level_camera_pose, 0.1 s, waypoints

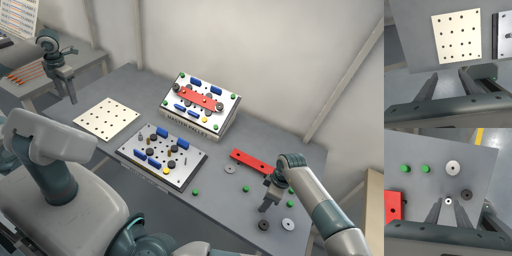R 361 815 425, 0 100 0, -52 0 -86, 38. L -484 681 817, 0 100 0, 86 0 -52, 66. Base. Camera 867, 7 71 71, 100 -9 0
R590704356500600500448500414038 L379670454500600500586500448066 B500500500

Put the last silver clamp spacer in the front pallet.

R590710356 L379670454500600500585500448066 B500501500
